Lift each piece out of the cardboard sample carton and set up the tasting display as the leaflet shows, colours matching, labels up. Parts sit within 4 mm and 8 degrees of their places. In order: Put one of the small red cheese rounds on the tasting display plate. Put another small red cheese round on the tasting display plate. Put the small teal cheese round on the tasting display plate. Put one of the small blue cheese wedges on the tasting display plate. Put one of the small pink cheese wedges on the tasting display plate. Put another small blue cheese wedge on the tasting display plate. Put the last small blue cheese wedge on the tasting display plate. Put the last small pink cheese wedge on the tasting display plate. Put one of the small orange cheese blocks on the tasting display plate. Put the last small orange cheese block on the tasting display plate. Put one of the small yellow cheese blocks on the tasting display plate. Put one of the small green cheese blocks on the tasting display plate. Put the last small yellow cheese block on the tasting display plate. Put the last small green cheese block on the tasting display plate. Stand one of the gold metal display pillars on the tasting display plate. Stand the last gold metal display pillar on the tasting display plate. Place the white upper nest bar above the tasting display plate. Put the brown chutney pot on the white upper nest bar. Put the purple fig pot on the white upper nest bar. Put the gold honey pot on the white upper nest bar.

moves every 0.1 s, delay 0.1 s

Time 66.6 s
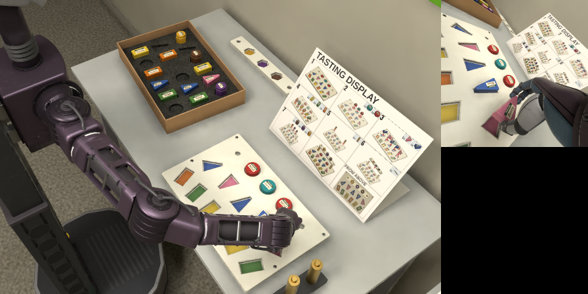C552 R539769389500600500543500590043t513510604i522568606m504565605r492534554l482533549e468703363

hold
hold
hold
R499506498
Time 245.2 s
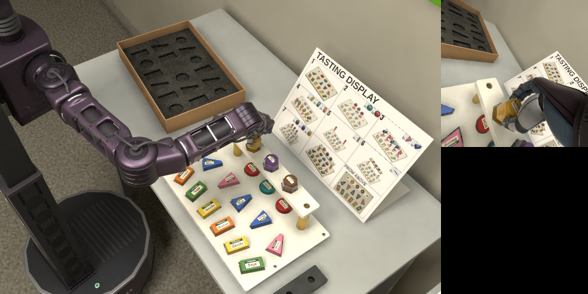C552 R524747448500600500544500590031t511517604i520561605m505561605r491536547l482535543e457703395

hold
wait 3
R499499502
hold
hold
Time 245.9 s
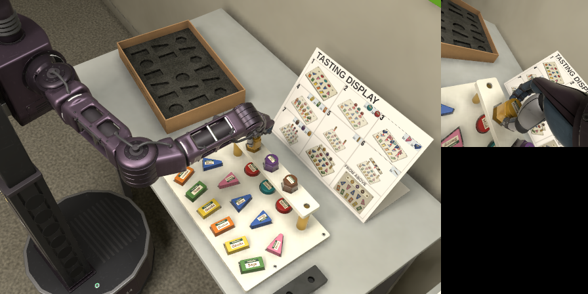C552 R523747449501600500544500590031t511517604i520561605m505561605r491536547l482535543e457703395

hold
R499504502499502499500
R499509503498505498500
R499511503
R499510501
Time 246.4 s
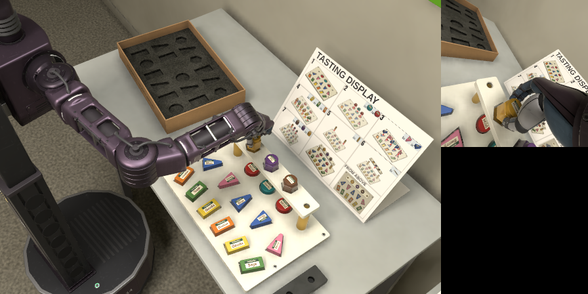C552 R524749449502600498547501588031t511517604i520561605m505561605r491536547l482535543e457703395

R499508501
R499506501
hold
Rt503518496
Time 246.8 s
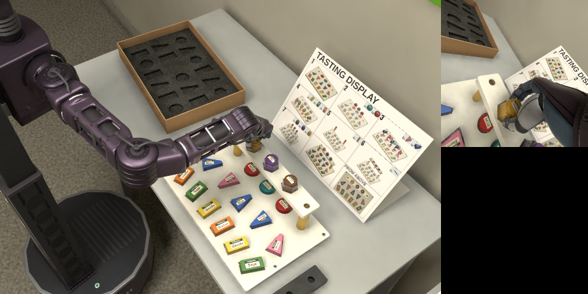C552 R524752449502600498548501588031t511517604i520560605m505561605r491536547l482535543e457704395

hold
hold
Rt501509498i500496499m500496499
R499500501t499500500i500499500m500500501
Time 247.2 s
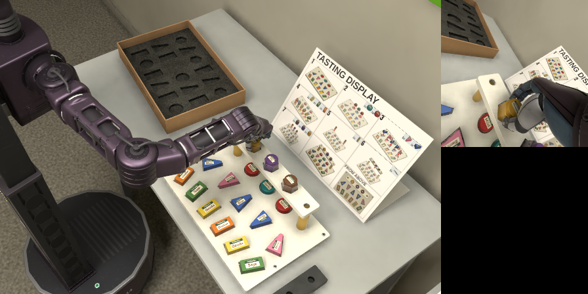C552 R523753449502600498548501588031t512517604i520560605m505561605r491536547l482535543e457704395

Rt499498500i500502500m500502500
R499497501t500496500i500504500m500504500
R500487501t500490500i500511500m500511500r500500501l500500501
R499474501t501488500i500512500m500512500r500498505l501498503
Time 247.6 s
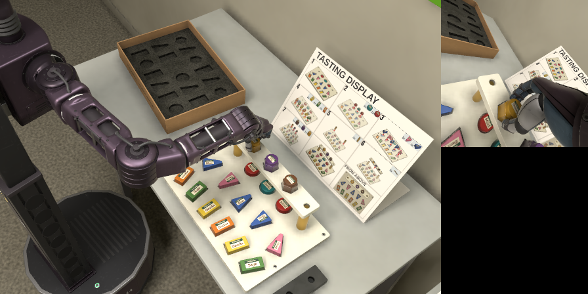C552 R524751449502600498548501588041t511512604i520565605m505566605r491536547l482536543e457703395

R498460501t501492500m500509500r500499504l500499503
R496450500i500504500r500498504l501498505
R489448498t501500500r500499504l500499503
R481454496r500499504l500500502
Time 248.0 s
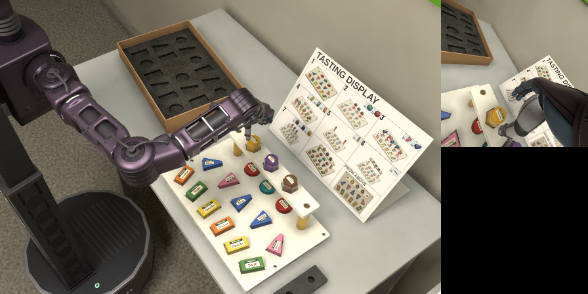C552 R523735449502600498548500588057t512504604i520574605m505574605r492534551l482534547e457702395

R474471495r500501503l500500501
R473488495r500500502l500500501
R482498497500500500500r500500501l500500501
R492500499l500500501
